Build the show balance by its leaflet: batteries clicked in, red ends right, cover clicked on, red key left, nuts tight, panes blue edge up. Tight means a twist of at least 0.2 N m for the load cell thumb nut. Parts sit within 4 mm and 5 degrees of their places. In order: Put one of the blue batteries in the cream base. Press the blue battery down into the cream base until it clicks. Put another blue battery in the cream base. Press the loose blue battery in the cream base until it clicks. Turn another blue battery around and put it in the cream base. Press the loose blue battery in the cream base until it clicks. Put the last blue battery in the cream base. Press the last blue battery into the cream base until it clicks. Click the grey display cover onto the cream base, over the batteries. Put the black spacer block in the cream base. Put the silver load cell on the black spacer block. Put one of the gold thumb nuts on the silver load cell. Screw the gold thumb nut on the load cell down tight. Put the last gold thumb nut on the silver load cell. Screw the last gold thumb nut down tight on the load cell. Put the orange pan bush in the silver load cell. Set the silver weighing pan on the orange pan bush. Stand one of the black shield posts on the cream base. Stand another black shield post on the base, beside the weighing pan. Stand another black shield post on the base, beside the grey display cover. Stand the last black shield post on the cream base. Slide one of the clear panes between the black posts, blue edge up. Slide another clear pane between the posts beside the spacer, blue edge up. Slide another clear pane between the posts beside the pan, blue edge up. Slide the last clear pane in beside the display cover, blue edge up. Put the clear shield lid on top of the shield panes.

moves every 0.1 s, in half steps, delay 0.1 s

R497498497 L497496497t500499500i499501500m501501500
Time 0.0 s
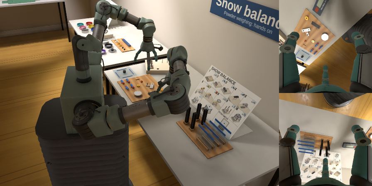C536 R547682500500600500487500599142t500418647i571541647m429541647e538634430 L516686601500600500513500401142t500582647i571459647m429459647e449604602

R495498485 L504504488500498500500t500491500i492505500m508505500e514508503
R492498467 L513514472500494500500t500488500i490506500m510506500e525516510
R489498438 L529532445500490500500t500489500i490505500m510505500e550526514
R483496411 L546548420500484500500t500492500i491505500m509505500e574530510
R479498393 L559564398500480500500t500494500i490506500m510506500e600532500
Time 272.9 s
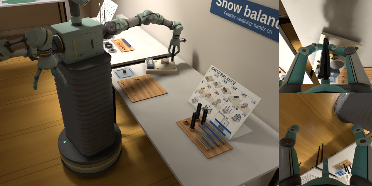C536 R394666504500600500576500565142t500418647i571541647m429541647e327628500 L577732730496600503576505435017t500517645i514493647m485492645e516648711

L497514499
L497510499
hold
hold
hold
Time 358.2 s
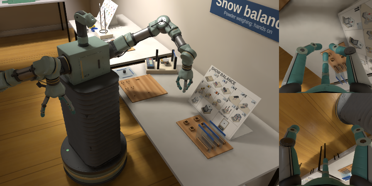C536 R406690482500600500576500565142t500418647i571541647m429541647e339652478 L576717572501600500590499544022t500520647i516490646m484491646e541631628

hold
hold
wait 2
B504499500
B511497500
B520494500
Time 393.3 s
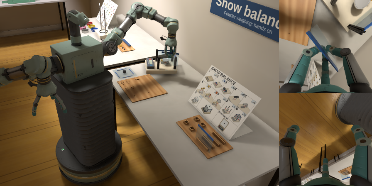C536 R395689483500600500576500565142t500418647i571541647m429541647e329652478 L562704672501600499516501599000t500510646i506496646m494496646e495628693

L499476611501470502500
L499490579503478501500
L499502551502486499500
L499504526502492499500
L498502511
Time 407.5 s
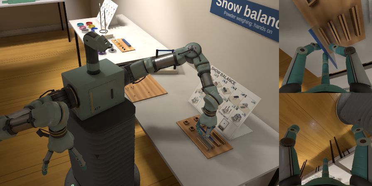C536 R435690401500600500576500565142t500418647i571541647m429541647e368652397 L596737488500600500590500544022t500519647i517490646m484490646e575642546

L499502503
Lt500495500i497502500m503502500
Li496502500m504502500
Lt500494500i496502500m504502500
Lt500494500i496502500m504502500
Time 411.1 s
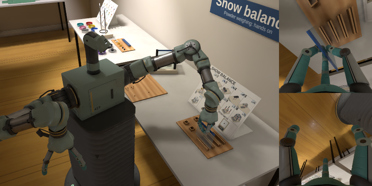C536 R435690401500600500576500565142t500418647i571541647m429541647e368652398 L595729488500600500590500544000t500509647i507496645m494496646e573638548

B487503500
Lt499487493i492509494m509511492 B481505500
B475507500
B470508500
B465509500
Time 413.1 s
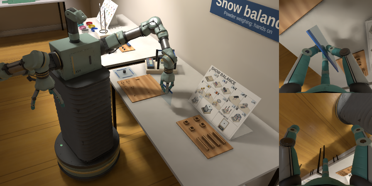C536 R386690502500600500576500565142t500418647i571541647m429541647e319652498 L547729589500600500590500544001t500510647i507496646m494496646e524638648

Lt499486492m508511493 B428519500
Lt499486492 B429519500
Lt499486492 B431518500
Lt499486492 B433517500
Lt499486492 B435517500
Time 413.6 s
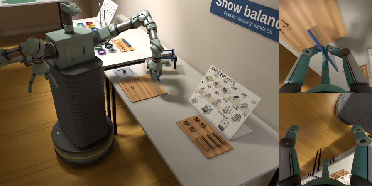C536 R369689537500600500576500565142t500418647i571541647m429541647e302652533 L530729624500600500590500544001t500509647i507496646m494496646e507638683

Lt499486492 B438517500
Lt499486492 B441516500
Lt499486492 B445514500
Lt499486492 B449513499
Lt499486492 B453512499
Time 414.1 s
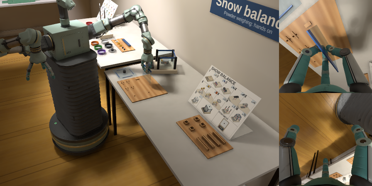C536 R355689566500600500576500565142t500418647i571541647m429541647e288652561 L516729652500600500590500544001t500510647i507496646m494496646e494638711

Lt499486492 B458511500
Lt499486492 B463510500
Lt499486492 B467509500
Lt499486492 B472507500
Lt499486492 B478505500
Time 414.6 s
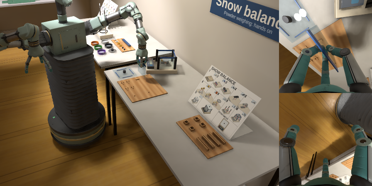C536 R346689584500600500576500565142t500418647i571541647m429541647e280652579 L507729670500600500590500544001t500510647i507496646m494496646e485638729

Lt499486492 B484504500
Lt499486492 B489503500
Lt499486492 B495502500
Lt499486492
Lt499486492
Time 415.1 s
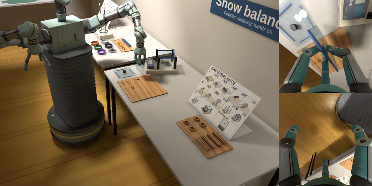C536 R344689589500600500576500565142t500418647i571541647m429541647e277652584 L505729675500600500590500544001t500510647i507496646m494496646e483638734

Lt499486492
Lt499486492
Lt499486492
Lt499486492
Lt499486492i495510495
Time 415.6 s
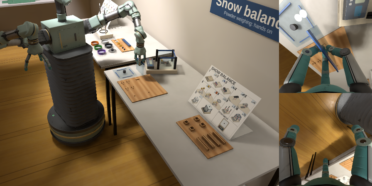C536 R344689589500600500576500565142t500418647i571541647m429541647e277652584 L505729675500600500590500544001t500510647i507496646m494496646e483638734

Lt499486492
Lt500488493i488507492m512508491
hold
hold
L505478513500508500500
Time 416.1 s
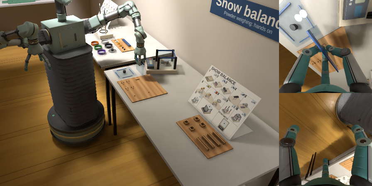C536 R344690588500600500576500565142t500418647i571541647m429541647e277652584 L505729675500600500590500544000t500509646i506495645m494496646e483638734

L514458527501516497500
L535428549501526497500
L554410568503534497500
L578404582503536497500
L593408588503534497500
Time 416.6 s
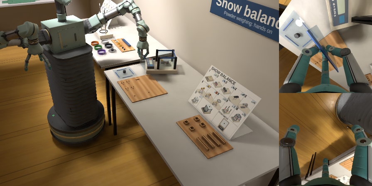C536 R344689588500600500576500565142t500418647i571541647m429541647e277652584 L514715685502600501596498526000t500509646i506495645m494496646e480633743

L607420591503530497500
L614430587503528497500
L607444579504524499500
L591456565504520499500
L564476549504514499500
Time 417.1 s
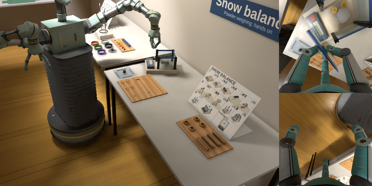C536 R344689588500600500576500565142t500418647i571541647m429541647e277652584 L536701702503600502600497507000t500509646i506495645m494496646e479632745

L542494534
L521502518501504497500
hold
hold
hold
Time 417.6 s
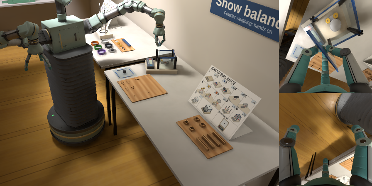C536 R344689588500600500576500565142t500418647i571541647m429541647e277652584 L542701707504600503600496503000t500509646i506495645m494496646e481634743

hold
hold
L495496510e503508508
L493496517
L494496524
L495496521
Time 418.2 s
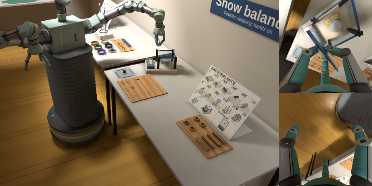C536 R344690588500600500576500565142t500418647i571541647m429541647e277652584 L542701709504600503600496503000t500509646i506495645m494496646e480635746

L497496516
hold
hold
L496496501
hold
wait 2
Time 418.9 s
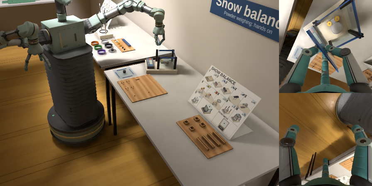C536 R344689588500600500576500565142t500418647i571541647m429541647e277652584 L542701710504600503600496503000t500509646i506495645m494496646e480635747

L497498503500498500500
hold
hold
L496504501
L496510501
L496514501
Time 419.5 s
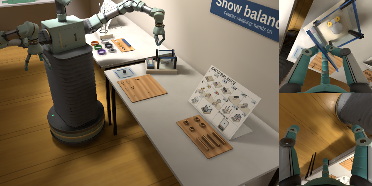C536 R344689588500600500576500565142t500418647i571541647m429541647e277652584 L542701711504600503600496504000t500509646i506495645m494496646e480635748

L496514501
hold
hold
L498498501499500498500
Lt500488495i489509493
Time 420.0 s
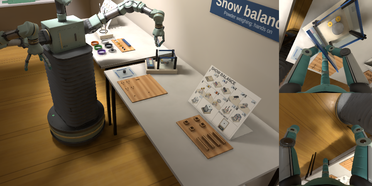C536 R344689588500600500576500565142t500418647i571541647m429541647e277652584 L542704711504600503600496504000t500509646i506495645m494496646e481636748

hold
hold
L496512501
L496530501t500488493i488507492m512508492
L496546501
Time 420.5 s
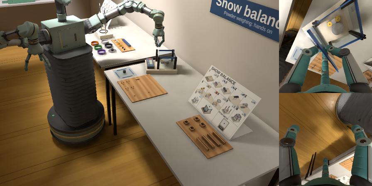C536 R344689588500600500576500565142t500418647i571541647m429541647e277652584 L542705711505600503600495504000t500509647i506495646m494495646e481637749

L498550501
L498552501
L498552501
L496552501
L496552501
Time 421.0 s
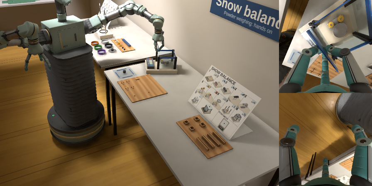C536 R344689588500600500576500565142t500418647i571541647m429541647e277652584 L542717711505600503600495504000t500509647i506495646m494495646e483642749

L497552503
L499552503
L499542503
L498532501
hold
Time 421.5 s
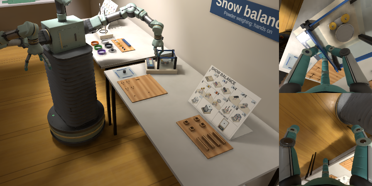C536 R344689588500600500576500565142t500418647i571541647m429541647e277652584 L542728711505600503600495504000t500509647i506495646m494495646e485647749

hold
L496498501
hold
hold
hold
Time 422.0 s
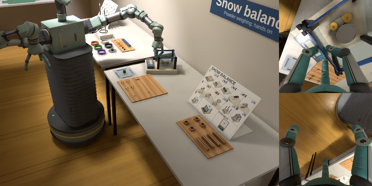C536 R344689588500600500576500565142t500418647i571541647m429541647e277652584 L542730711505600503600495504003t500511647i507494646m494495647e485647749

Lt500494497i494504496m506505496
Lt500501500i499500500m501500500
Lt500501500i501499500m499499500
Lt500502500i502499500m498499500
L498498501t500503499i503498499m497498499
Lt500507499i507497500m493496500
Lt500507500i507497501m492497501
Lt500505500i506498501m493498501
Li504499501
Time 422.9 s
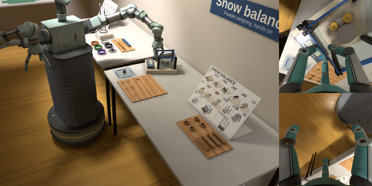C536 R344689588500600500576500565142t500418647i571541647m429541647e277652584 L542730711505600503600495504018t500518647i513491646m486491647e485648749

hold
L498486501
L498468501
L498446501t500508500i508496500m493496500
L496430501t500509500i508495500m492495500
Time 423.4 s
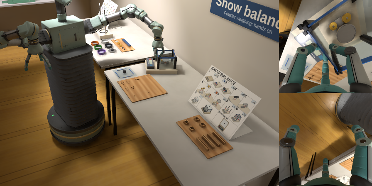C536 R344689588500600500576500565142t500418647i571541647m429541647e277652584 L542727711505600502600495504022t500519646i516491647m484491647e484646749

L494430500i507496500e491474499
L484444497
L461468486
L431490474501502502500
L400508459
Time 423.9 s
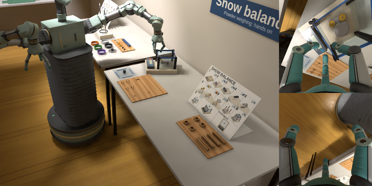C536 R344689588500600500576500565142t500418647i571541647m429541647e277652584 L538716709505600502600495504040t500528646i524486647m476486647e482640752

L376518451499504503500
L364524447e491488516
L359526444499504503500e494490506
L359528444499504503500e499492492
L362530445499504503500e503492478
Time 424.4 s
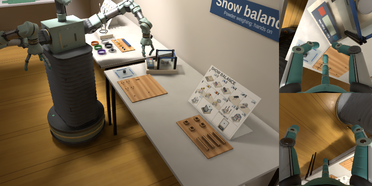C536 R344689588500600500576500565142t500418647i571541647m429541647e277652584 L512721698504600502600496502040t500528646i524486647m476486647e479636755

L362538447499504503500
L364544451498506505500
L368556458498506505500
L378564467498508505500
L401566478498508505500
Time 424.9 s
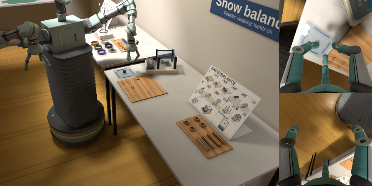C536 R344690588500600500576500565142t500418647i571541647m429541647e277652584 L483731687503600502600497498040t500528646i524486647m476486647e481636745

L430558489
L458540496497504503500
hold
L492506503
L499500503
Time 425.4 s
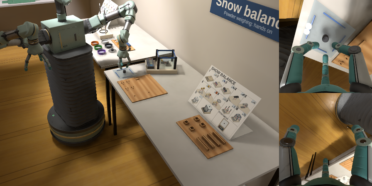C536 R344690588500600500576500565142t500418647i571541647m429541647e277652584 L471741685501600501600500494040t500528646i524486647m476486647e483639739

hold
hold
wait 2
L503516508
L507534513
L510550516
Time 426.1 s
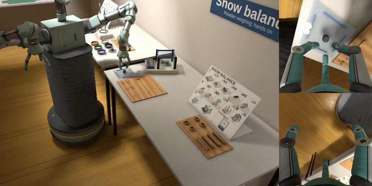C536 R344690588500600500576500565142t500418647i571541647m429541647e277652584 L471742685500600500600500494040t500528646i524486647m476486647e484641739

L510552516
L507546513
L503536508498500501500
L501520504
hold
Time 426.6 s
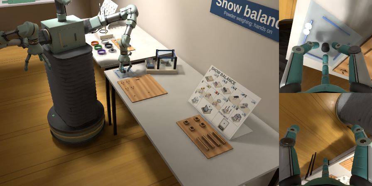C536 R344690588500600500576500565142t500418647i571541647m429541647e277652584 L473753688500600500600500494040t500528646i524486647m476486647e486647738

hold
Lt500496500i496502500m504503500
Lt500488500i489506500m511507500
hold
Lt500498500i498502499m503502499
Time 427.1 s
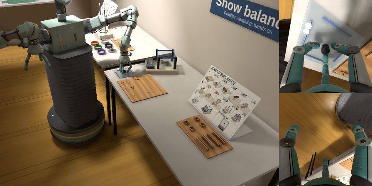C536 R344690588500600500576500565142t500418647i571541647m429541647e277652584 L473753688500600500600500494026t500521647i519489647m481490647e486647739

Lt500496498i494504497m507504497
Lt500492496i489507494m511506494
Lt500489495i486508493m514508492
Lt500491496i489506494m511506494
Lt500494497i491505496m508504496
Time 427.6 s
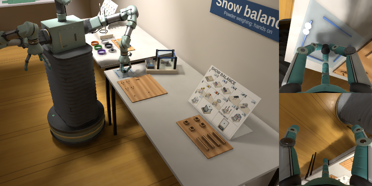C536 R344690588500600500576500565142t500418647i571541647m429541647e277652584 L473753688500600500600500494019t500518646i516491646m486492646e486647739

hold
hold
L498478501
L498460501
L498448501
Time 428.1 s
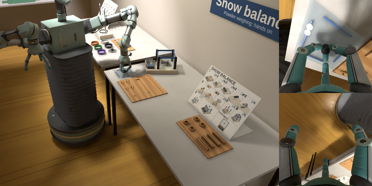C536 R344690588500600500576500565142t500418647i571541647m429541647e277652584 L473751688500600500600500494019t500518646i516491646m486492646e486645739

L499448503
L499464503t500492497i489506495m509505495
Lt500491497i488506494m511506495
Lt500490496i487507493m512507494
hold
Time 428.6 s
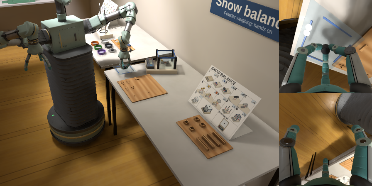C536 R344690588500600500576500565142t500418647i571541647m429541647e277652584 L473744688500600500600500494019t500518646i515491646m486492646e484642742

Li487508493m512507493
hold
B503499500
B513496500
B527493500
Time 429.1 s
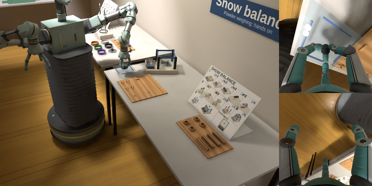C536 R344689588500600500576500565142t500418647i571541647m429541647e278652582 L473744687500600499600500494019t500518646i515491646m486492646e485642740

B538490500
B544488500
B545488500
B540489499
B529492499
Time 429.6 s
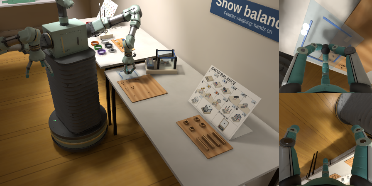C536 R355690565499600501576500565142t500418647i571541647m429541647e288652562 L484745664500600500600500494019t500518646i515491646m486492646e495642720

B514496500
L495494510
hold
hold
hold
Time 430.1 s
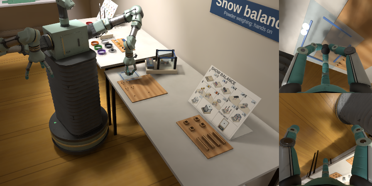C536 R355689564500600500576500565142t500418647i571541647m429541647e289652559 L484744663500600499600500494019t500518646i515491646m486492646e496642717

hold
hold
hold
hold
hold
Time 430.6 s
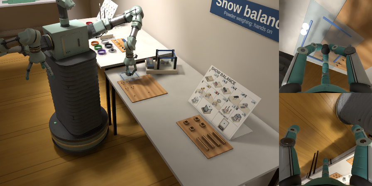C536 R356689563500600500576500565142t500418647i571541647m429541647e289652559 L485744662500600500600500494019t500518646i515491646m486492646e496642716

hold
hold
L499476503
L502452506500502500500
L512416517500508500500
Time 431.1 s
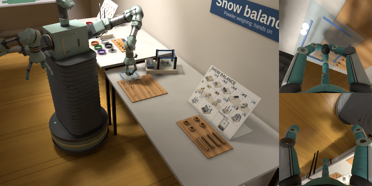C536 R356690563500600500576500565142t500418647i571541647m429541647e289652559 L485741662500600500600500493019t500518646i515491646m486492646e495640718

L525392534500514500500
L549388553499522498500
L569400569499526498500
L592420578502526499500
L606438583502524499500
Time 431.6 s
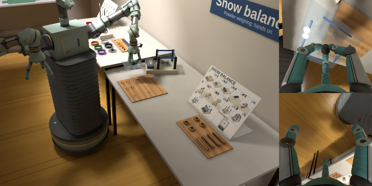C536 R356689563500600500576500565142t500418647i571541647m429541647e289652559 L496721673501600499598499479019t500518646i515491646m486492646e487633738

L617450583502520499500
L623458583502516499500
L625462583502514499500e494510524
L628464584501514497500e501510510
L630468583501512497500m511507495e507508495
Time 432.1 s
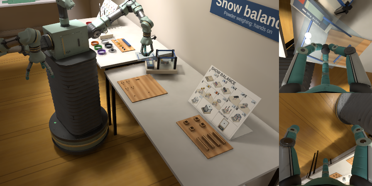C536 R356689563500600500576500565142t500418647i571541647m429541647e289652559 L522712690500600499594500467019t500518646i515491646m486492646e484636747

L631468583503512497500e513504478
L631470581503512497500
L626470578503512497500
L610480569501510497500
L590496557501508497500
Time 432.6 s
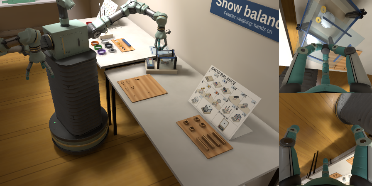C536 R356689563500600500576500565142t500418647i571541647m429541647e289652559 L550706707500600500591500459019t500518646i515491646m485492646e488637741

L564514541501506497500
L542528528501504497500
L520536514
L507536508
L501524504
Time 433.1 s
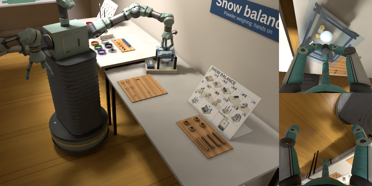C536 R356689563500600500576500565142t500418647i571541647m429541647e289652559 L559713712501600500590499456019t500518646i515491646m485492646e493643736

hold
Lm512506493
L496496499
hold
hold
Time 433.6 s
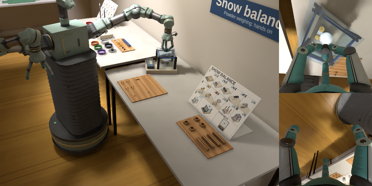C536 R356689563500600500576500565142t500418647i571541647m429541647e289652559 L560714712501600500590499456019t500518646i515491646m486492646e493644736

L497494497
L499494492499500503500
hold
hold
L497500499
L496504501
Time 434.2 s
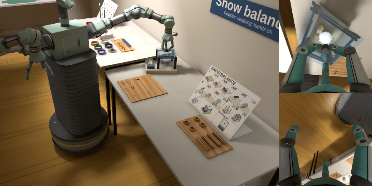C536 R356689563500600500576500565142t500418647i571541647m429541647e289652559 L560714711500600500590500456019t500518646i515491646m486492646e494644734

L496508501
L496508501
hold
hold
hold
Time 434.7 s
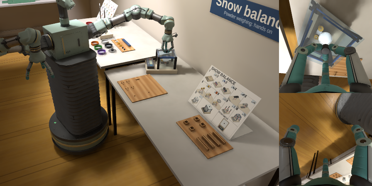C536 R356689563500600500576500565142t500418647i571541647m429541647e289652559 L560716711500600500590500456019t500518646i515491646m486492646e494645734

hold
hold
hold
L496494499
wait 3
L496500501
L496504501
hold
Lm511507494
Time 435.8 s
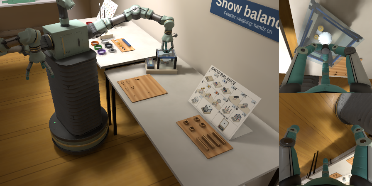C536 R356689563500600500576500565142t500418647i571541647m429541647e289652559 L560717711500600500590500456019t500518646i515491646m486492646e494645735

hold
hold
L496496499t500495498i493504497m506503498
Lt500499500i499500500m501500500
Lt500502500i501499500m499499500
